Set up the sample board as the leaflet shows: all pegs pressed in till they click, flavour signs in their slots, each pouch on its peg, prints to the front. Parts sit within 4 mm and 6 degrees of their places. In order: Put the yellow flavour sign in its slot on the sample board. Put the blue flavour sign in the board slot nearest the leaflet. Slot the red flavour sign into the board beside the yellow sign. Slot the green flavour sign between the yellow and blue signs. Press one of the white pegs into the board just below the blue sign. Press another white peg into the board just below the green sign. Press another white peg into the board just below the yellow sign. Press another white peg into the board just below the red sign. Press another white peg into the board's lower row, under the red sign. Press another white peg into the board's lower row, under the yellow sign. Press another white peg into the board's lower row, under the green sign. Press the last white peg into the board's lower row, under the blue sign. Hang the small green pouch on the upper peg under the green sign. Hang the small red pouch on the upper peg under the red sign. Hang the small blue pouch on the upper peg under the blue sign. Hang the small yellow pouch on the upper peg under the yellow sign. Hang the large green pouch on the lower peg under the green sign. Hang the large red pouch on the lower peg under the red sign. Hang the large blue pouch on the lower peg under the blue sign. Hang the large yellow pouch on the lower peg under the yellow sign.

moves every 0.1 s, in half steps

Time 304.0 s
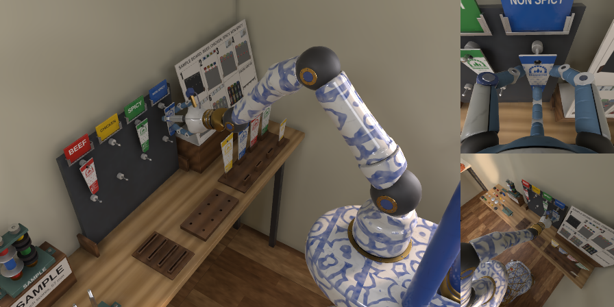C541 R451701521421535550561548563042t500470647i526515646m477514646e545620457

R492502504
R492500506
R492498506
R492498506
R492500506
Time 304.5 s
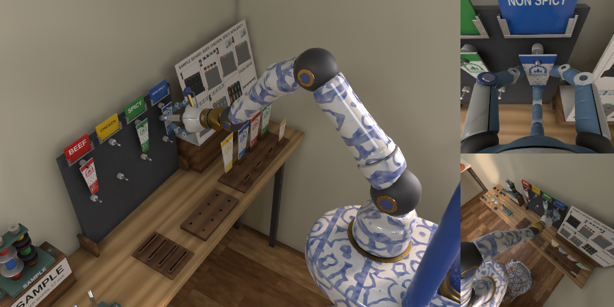C541 R449702523421535550561548563042t500470647i526515646m477514646e544621457

R494504505
R497506503
hold
hold
hold
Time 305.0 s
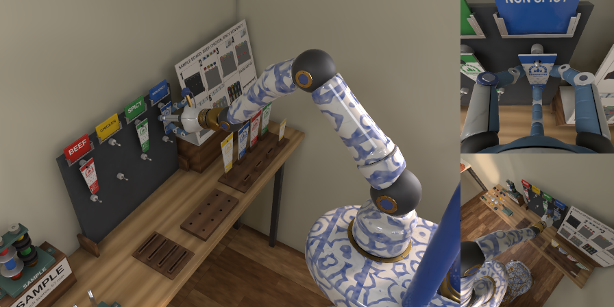C541 R448702523421535550561548563042t500470647i526515646m477514646e544622458

Rm499500500
R498498499
hold
R497498501
hold
R499500502
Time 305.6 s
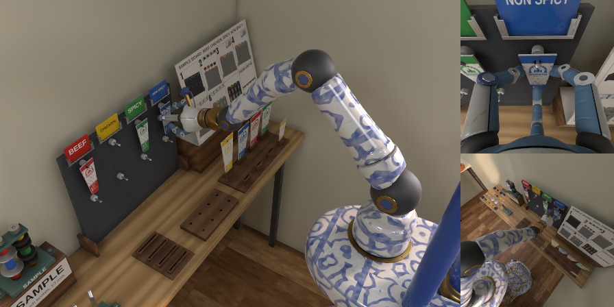C541 R447702524421535550561548563043t500470647i526515646m476514646e543622458

R499500502
hold
hold
hold
hold
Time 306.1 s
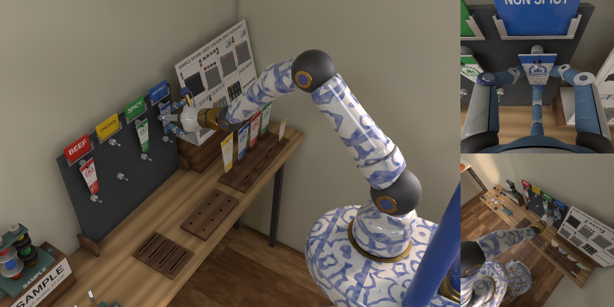C541 R447702524421535550561548563043t500470647i526515646m476514646e543623458

hold
Ri500501500
Rt500494500i505504500m493504500
Rt500492500i507504500m491505500
hold
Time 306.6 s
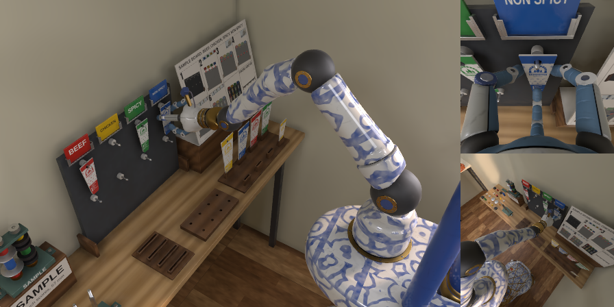C541 R447702524421535550561548563048t500467647i528517647m473515646e543623458

hold
hold
hold
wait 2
R503500497
R508498494
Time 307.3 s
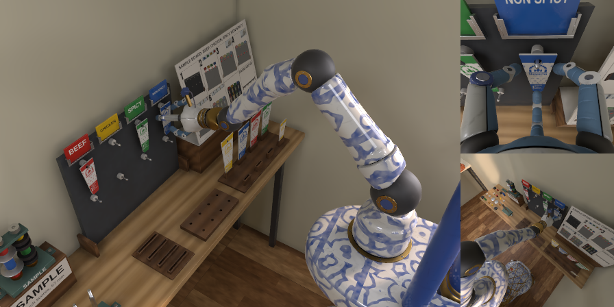C541 R447702524421535550561548563060t500462647i533519647m467519646e544622458

R516498488
R524500484
R529500482
R532500479
R529500480
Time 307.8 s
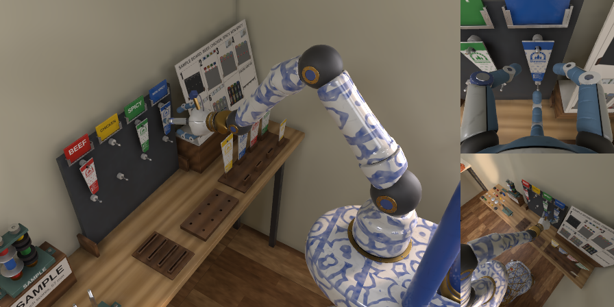C541 R455702519421535550561548563060t500462647i533519647m467519646e547619456

R526500483
R518500489
hold
hold
hold
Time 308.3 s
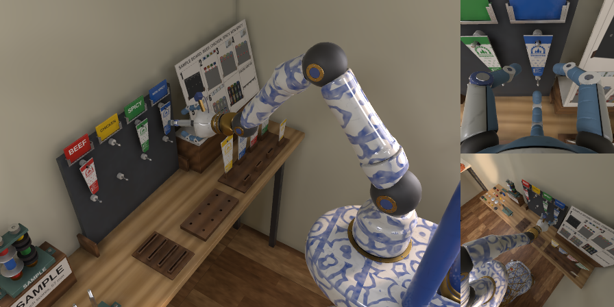C541 R458702517421535550561548563060t500462647i533519647m467519646e549617455

R512502495
R528504490502500501500
R545504483e512486489
R559508479501500503500
R573508475503500503500
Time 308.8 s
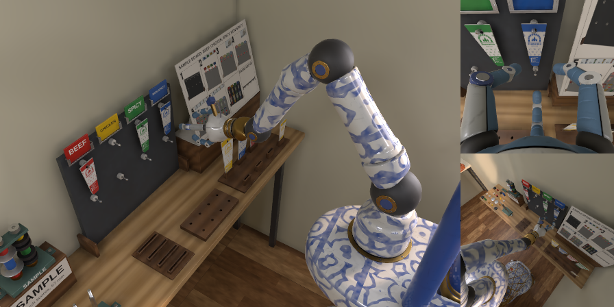C541 R466703514421534551561548563060t500462647i533519647m467519646e551614454

R582510478503500503500
R588512486503500503500
R589516497503500503500
R588518515
R583522530
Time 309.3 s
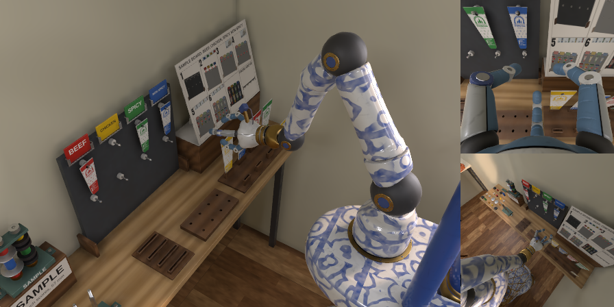C541 R491707513420531552560548564060t500462647i533519647m467519646e558612457

R582524540e520512538
R578522545
R575522547
R575524549
R575524547
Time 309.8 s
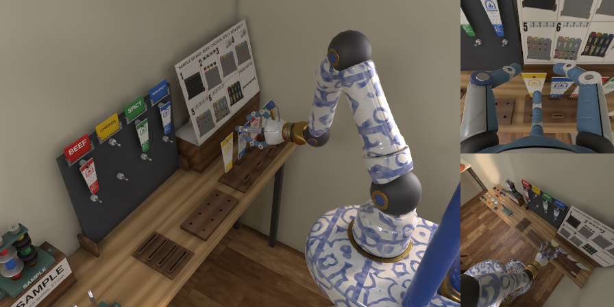C541 R512713525420531552560548564060t500462647i533519647m467519646e564616468

R577522547
R578522545
R575524547e525528541
R573528548
R570532549
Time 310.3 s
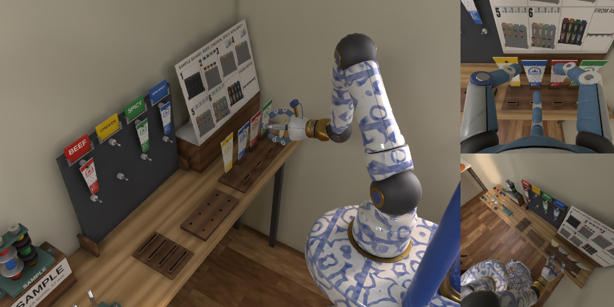C541 R531720537420531551560548565060t500462647i533519647m467519646e572623479

R568540551
R563546551
R557550552
R555554553e521562546
R553556552
